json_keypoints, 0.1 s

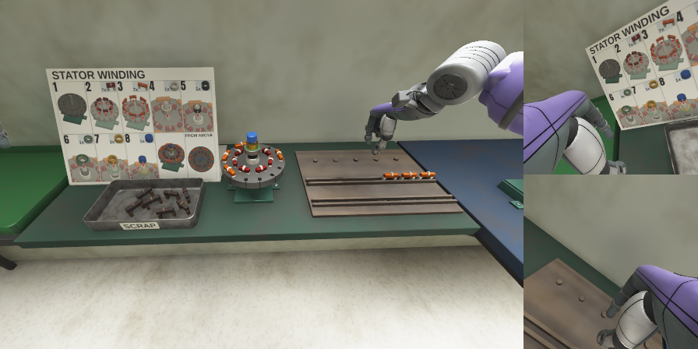R 624 -305 106, 1 0 -100, 100 4 1, 10, tips 15 29 125, 15 64 126, 6 43 74, -10 40 66. L 495 418 204, 0 0 -100, -91 -42 0, 21, tips 15 -22 124, 15 -71 125, 6 -43 74, -10 -40 66. Base. Head -3 41. Camera 202 -4 386, 75 -3 -66, -4 -100 0
{"right": {"points": [622.4, -304.8, 226.5, 608.8, -305.2, 106.3, 638.7, -304.0, 106.6], "thumb": [15.1, 28.9, 124.8], "index": [15.2, 64.5, 125.6], "middle": [5.8, 43.2, 73.9], "ring": [-10.0, 40.1, 66.1]}, "left": {"points": [494.8, 418.6, 323.8, 476.3, 409.5, 203.8, 513.1, 426.7, 203.7], "thumb": [15.2, -21.7, 124.1], "index": [15.4, -71.4, 125.0], "middle": [6.0, -43.3, 74.2], "ring": [-9.7, -40.5, 65.6]}, "base": [0.0, 0.0, 0.000], "head": [-0.044, 0.716]}

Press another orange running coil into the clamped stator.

{"right": {"points": [607.0, -356.5, 208.0, 592.3, -356.3, 88.0, 622.2, -356.3, 88.0], "thumb": [15.3, 28.9, 124.8], "index": [15.0, 63.5, 125.5], "middle": [5.7, 43.3, 74.2], "ring": [-10.0, 40.0, 65.7]}, "left": {"points": [494.7, 418.4, 323.9, 476.3, 409.5, 203.9, 512.9, 426.6, 203.9], "thumb": [15.5, -21.8, 124.1], "index": [15.3, -71.4, 124.9], "middle": [5.8, -43.4, 73.6], "ring": [-9.8, -40.5, 65.7]}, "base": [0.1, 0.0, 0.000]}
